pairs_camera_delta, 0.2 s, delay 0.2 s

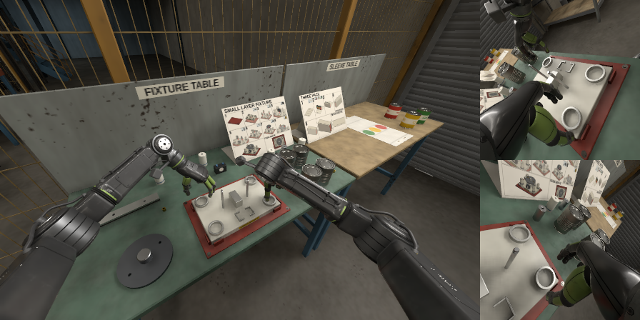R 120 117 658, 1 80 60, 50 -52 69, 66, tips 15 6 124, 23 87 125, 6 87 126, -10 40 66, -21 39 60. L -154 124 652, -3 80 60, -100 -2 -2, 67, tips 15 -6 125, 23 -88 125, 6 -88 126, -10 -40 66, -21 -39 59. Base. Camera 581, 0 -80 -60

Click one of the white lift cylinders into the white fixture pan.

R: position x=+29 y=-13 z=-20 rotation rx=+4.9 ry=-2.5 rz=+6.5 grip=+1 thumb thumb_x=+0 thumb_y=+0 thumb_z=+0 index index_x=+0 index_y=+0 index_z=+0 middle middle_x=+1 middle_y=+0 middle_z=+0 ring ring_x=+0 ring_y=+0 ring_z=+0 little little_x=+0 little_y=+0 little_z=+0 | L: position x=-13 y=-10 z=+0 rotation rx=-3.3 ry=-5.7 rz=-5.3 grip=-1 thumb thumb_x=+0 thumb_y=-1 thumb_z=+0 index index_x=+0 index_y=+1 index_z=+1 middle middle_x=+0 middle_y=-1 middle_z=+0 ring ring_x=+0 ring_y=+0 ring_z=+0 little little_x=+0 little_y=+0 little_z=-1 | base forward=+0 left=+0 turn_left=+0.0
